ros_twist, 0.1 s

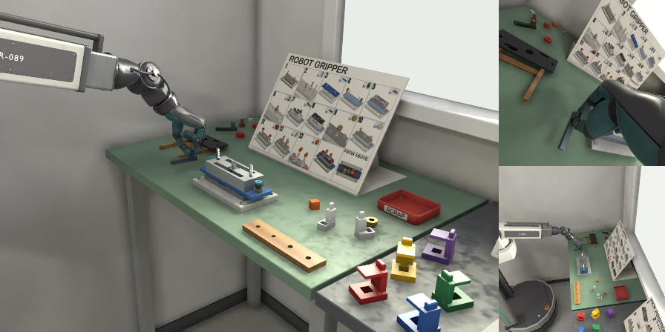R 653 -118 62, -1 -1 -100, 83 -56 0, 0, tips 15 38 122, 16 62 122, 7 33 70, -7 29 65, -17 30 56. Base. Camera -284 -965 529, 76 53 -38, 58 -82 0

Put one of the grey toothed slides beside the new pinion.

twist: {linear: {x: -0.004, y: -0.016, z: 0.126}, angular: {x: -0.11, y: 0.09, z: 0.79}}
gripper: {position: 0.000}
thumb: {thumb_x: 0.000, thumb_y: 0.000, thumb_z: 0.000}
index: {index_x: 0.000, index_y: 0.000, index_z: 0.000}
middle: {middle_x: 0.000, middle_y: 0.000, middle_z: 0.000}
ring: {ring_x: 0.000, ring_y: 0.000, ring_z: 0.000}
little: {little_x: 0.000, little_y: 0.000, little_z: 0.000}
cmd_vel: {linear: {x: 0.000, y: 0.000}, angular: {z: 0.00}}
